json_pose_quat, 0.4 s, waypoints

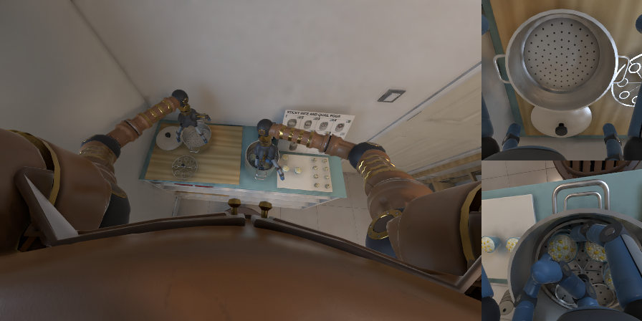R 475 -113 137, -29 -17 -94, 72 61 -33, 96, tips 0 -141 158, 31 0 180, 0 -26 113, -31 0 180. L 675 374 143, -1 0 -100, -67 -74 0, 195, tips 0 124 169, 123 0 170, 0 -124 170, -124 0 170. Base. Camera 97 7 1050, 39 4 -92, 10 -100 0
{"right": {"position": [0.475, -0.113, 0.137], "rotation": [0.095, -0.421, -0.891, 0.139], "gripper": 0.096, "thumb": [0.000, -0.141, 0.158], "index": [0.031, 0.000, 0.180], "middle": [0.000, -0.026, 0.113], "ring": [-0.031, 0.000, 0.180]}, "left": {"position": [0.675, 0.374, 0.143], "rotation": [0.001, 0.932, -0.362, -0.003], "gripper": 0.195, "thumb": [0.000, 0.124, 0.169], "index": [0.123, 0.000, 0.170], "middle": [0.000, -0.124, 0.170], "ring": [-0.124, 0.000, 0.170]}, "base": [0.000, 0.000, 0.000]}

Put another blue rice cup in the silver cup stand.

{"right": {"position": [0.475, -0.113, 0.134], "rotation": [0.094, -0.421, -0.892, 0.138], "gripper": 0.095, "index": [0.028, 0.000, 0.177], "ring": [-0.027, 0.000, 0.177]}, "left": {"thumb": [0.000, 0.124, 0.170]}}
